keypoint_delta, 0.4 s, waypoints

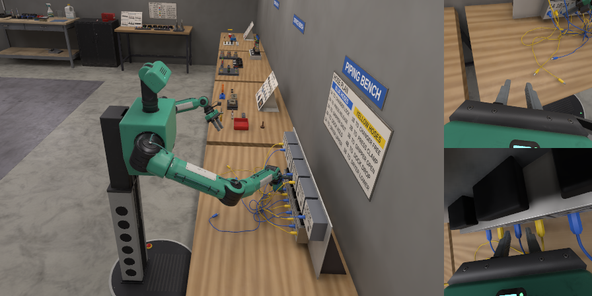R 383 1116 1499, 43 80 41, -2 47 -88, 33. L 20 967 1956, 55 79 -28, -45 0 -89, 33. Base. Camera 1184, 2 50 87, 100 -3 0

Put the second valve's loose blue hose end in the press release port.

R443440495497501501499500501 L500500500 B500500500
